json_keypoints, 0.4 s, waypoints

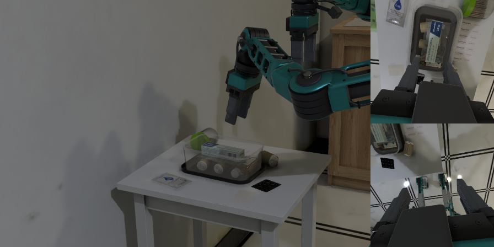R 469 -56 281, 0 0 -100, 0 -100 0, 94. L 591 116 161, 26 -2 -97, -8 -100 0, 49. Camera 11 1393 610, 47 -82 -32, -87 -49 -4
{"right": {"points": [469.3, -56.0, 401.2, 469.2, 1.0, 281.2, 469.1, -113.0, 281.2]}, "left": {"points": [560.0, 118.4, 277.0, 588.7, 81.4, 161.2, 593.9, 150.3, 161.1]}}

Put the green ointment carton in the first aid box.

{"right": {"points": [469.2, -56.0, 401.2, 469.3, 1.0, 281.2, 469.2, -113.0, 281.2]}, "left": {"points": [541.7, 119.7, 297.6, 570.2, 83.4, 181.6, 575.4, 152.2, 181.8]}}
